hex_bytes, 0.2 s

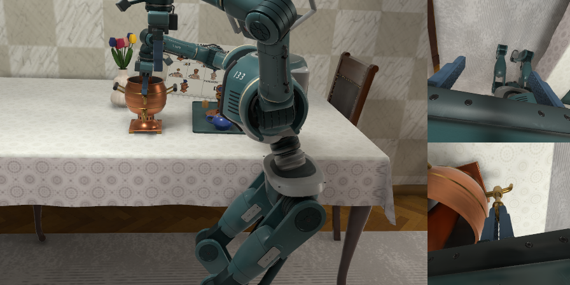R -250 488 1750, -10 99 -1, 9 0 -100, 4. L -125 235 1122, 0 100 0, -10 0 100, 110. Base. Camera 1466, 2 37 93, 100 -5 0

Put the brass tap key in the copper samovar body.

7FC806814800800800F66800800800800800800000800800800
